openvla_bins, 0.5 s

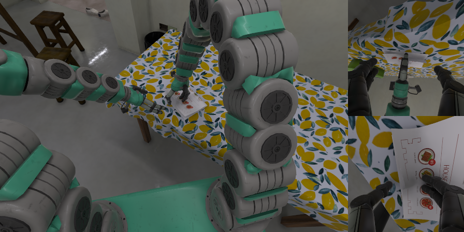R 8 -79 896, -18 63 76, 82 -32 47, 61, tips 0 -37 145, 12 41 146, -12 41 146. L -97 -69 790, 59 10 80, -58 -64 51, 121, tips 0 70 146, 12 -68 147, -12 -68 147. Camera 731, 0 -55 -84

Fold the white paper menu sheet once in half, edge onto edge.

125 129 127 129 129 127 119 128 128 128 128 121 129 128 121 129 128 128 128 128 128 128 244 128 128 128 128 128 128 128 128 128
